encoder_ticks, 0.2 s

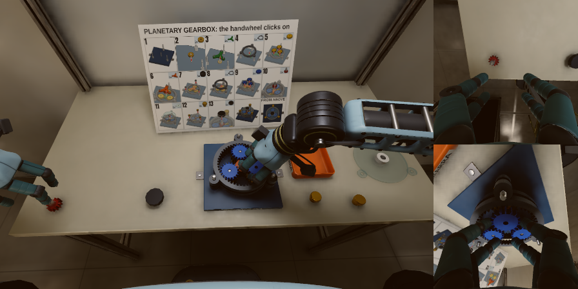R joints 85 58 -95 135 -106 64 112, 377 -91 88, 20 32 -92, -84 54 1, 42, tips 18 -29 131, 19 29 131, -19 17 129, -19 -17 129. L joints 121 108 -113 138 -91 101 -56, 293 371 136, 0 0 -100, 3 -100 0, 56, tips 19 36 131, 19 -36 131, -19 -36 131, -19 36 131. Torso joints 700. Base. Head -1 56. Camera 124 -1 539, 56 -1 -83, -2 -100 0
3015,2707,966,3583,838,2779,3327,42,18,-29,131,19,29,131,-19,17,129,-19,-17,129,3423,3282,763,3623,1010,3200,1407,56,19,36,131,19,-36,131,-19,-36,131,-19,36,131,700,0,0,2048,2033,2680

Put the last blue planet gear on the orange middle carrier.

3006,2704,960,3579,825,2772,3329,27,18,-23,130,19,18,128,-19,17,129,-19,-18,129,3423,3281,763,3623,1010,3200,1407,56,19,37,131,19,-36,131,-19,-36,131,-19,36,131,700,0,0,2048,2034,2680
